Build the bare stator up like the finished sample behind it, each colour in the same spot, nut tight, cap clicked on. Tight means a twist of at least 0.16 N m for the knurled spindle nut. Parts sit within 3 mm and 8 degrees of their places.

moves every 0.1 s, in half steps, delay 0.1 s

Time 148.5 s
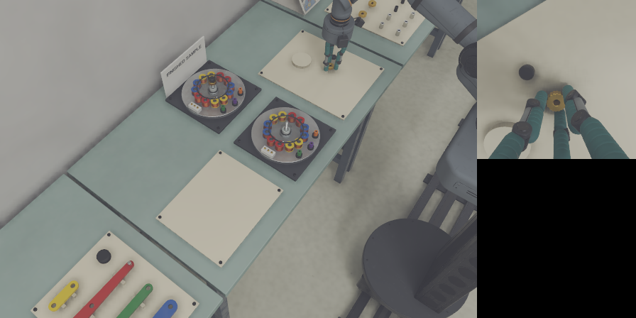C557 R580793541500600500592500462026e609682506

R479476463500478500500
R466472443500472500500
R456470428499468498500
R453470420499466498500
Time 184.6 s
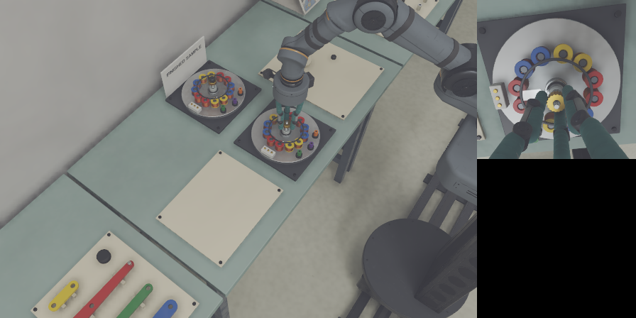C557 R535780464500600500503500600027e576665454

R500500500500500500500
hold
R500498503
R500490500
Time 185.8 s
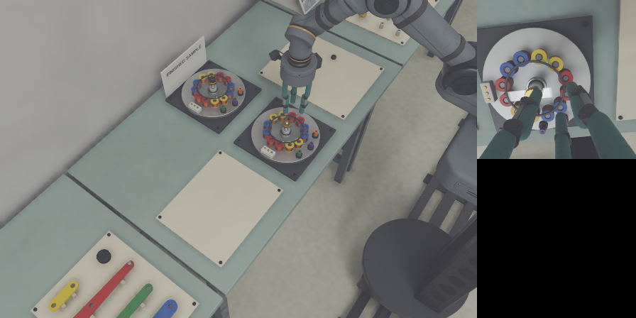C557 R541770475500600500502500600039e582658459

R549508586500496500500
R549512586
R548514587500498500500
R547518585500496500500
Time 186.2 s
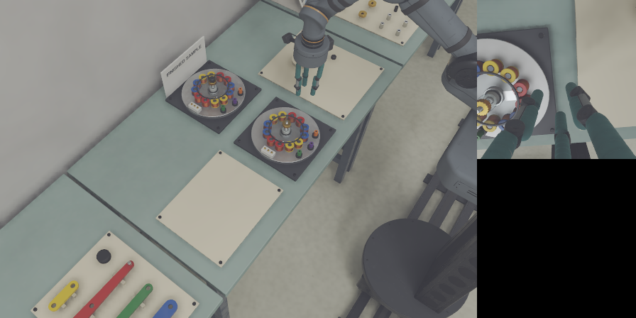C557 R552771494500600500500500600038e590659472

R549518586
R549520586500498500500
R549522586500498500500
R548522584501496502500
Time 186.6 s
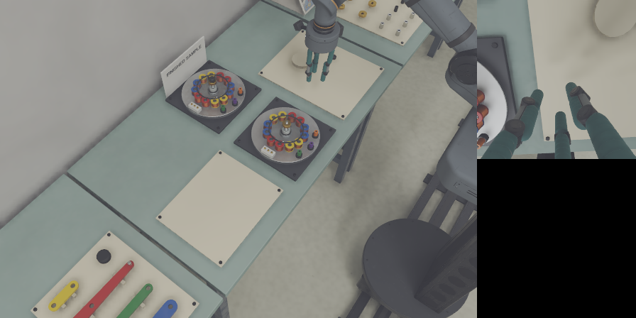C557 R563776513500600499498501600038e597663485

R547522585
R547524585502498499500
R548526584502498499500
R547526583501496502500
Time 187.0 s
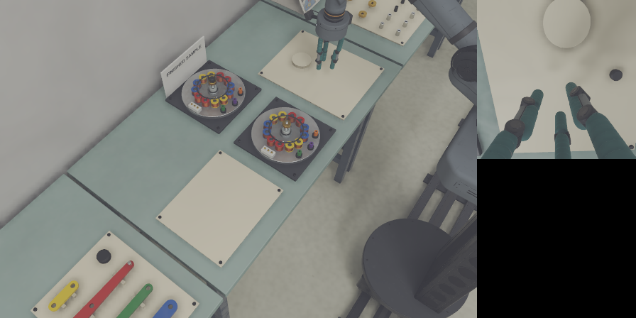C557 R573781532500600499495501600038e603670497

R546526581
R539522569503498500500
R529518553502498499500
R516512533
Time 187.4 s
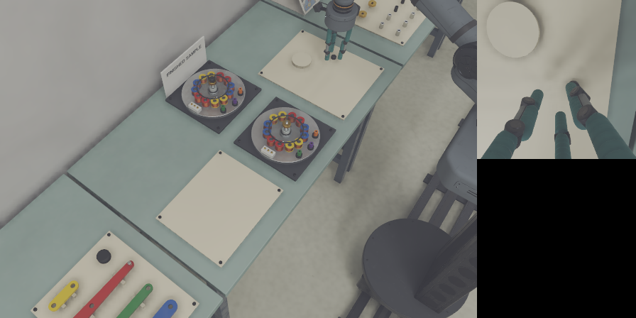C557 R583786548500600500493500600038e610680507

R509506518501498502500
R503502508
hold
hold
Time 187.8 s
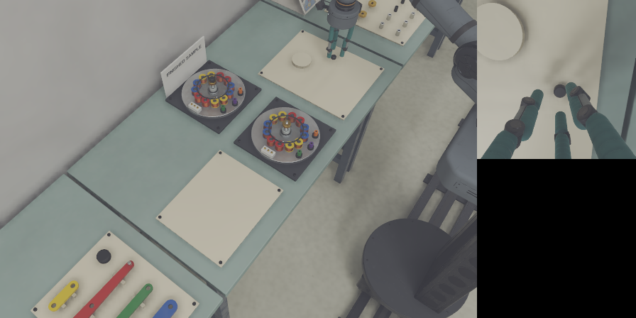C557 R585787552500600500492500600038e612684510

hold
R500500500
R502504503
R502508506
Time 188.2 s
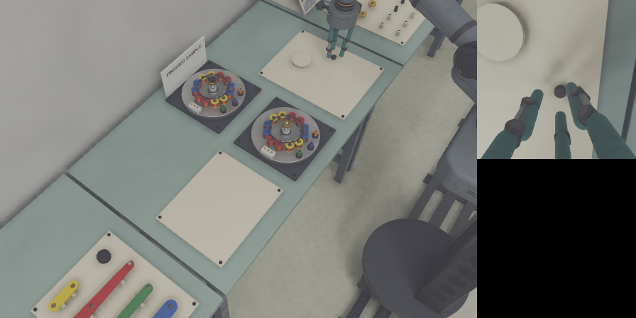C557 R585787552500600500492500600038e612684510

R502512509
R501512507
R501516504
R500522500
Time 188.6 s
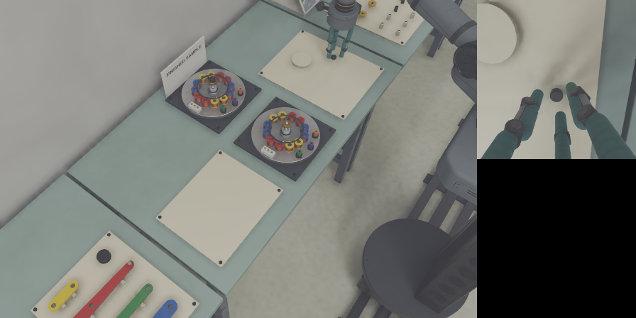C557 R585790554500600500492500600038e613687511

R500522500500500500471
R500514500
R500506500
R500502500
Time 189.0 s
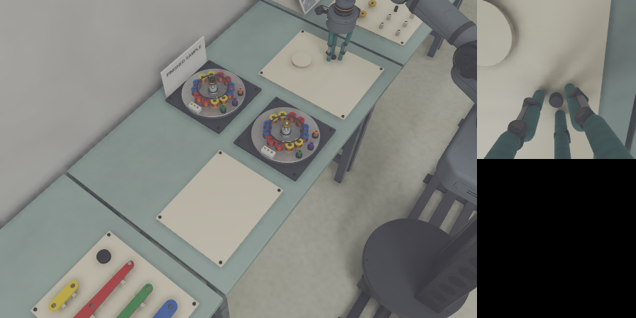C557 R585794554500600500492500600030e612690511

hold
hold
hold
hold
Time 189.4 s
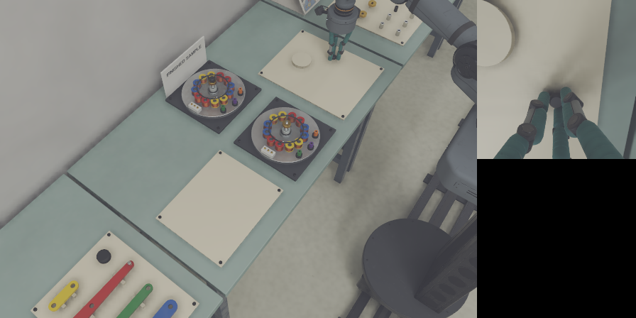C557 R585794554500600500492500600019e612690511

R500490500
R498480497
R490476480
R479478460
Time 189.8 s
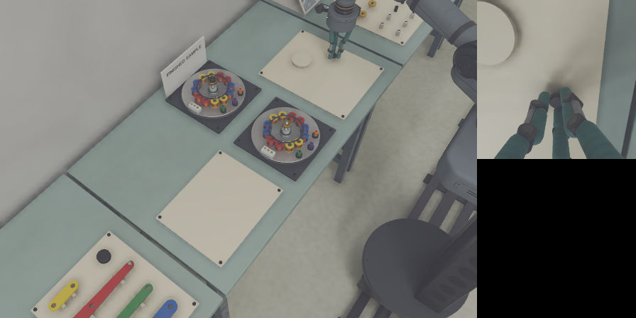C557 R585791553500600500492500600019e612688511

R466476440
R456472425
R453470415
R452472413e469456451
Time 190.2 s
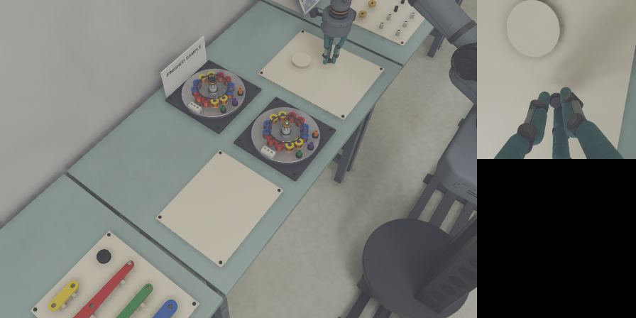C557 R577786539499600500492500600019e607677504

R451474411499500498500e469462448
R452474413e468466446
R451476411e467468445
R450478410e468472443
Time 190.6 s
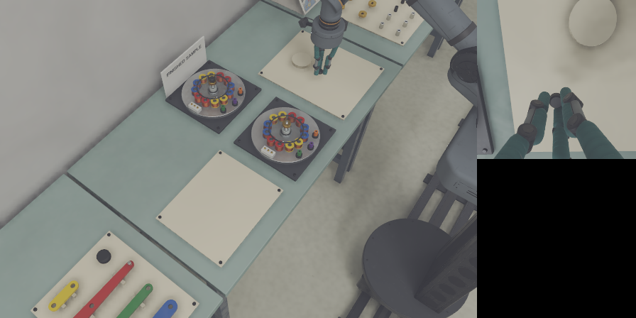C557 R566780520500600500492500600019e600668492

R450478410
R451478411
R451480411
R451482411
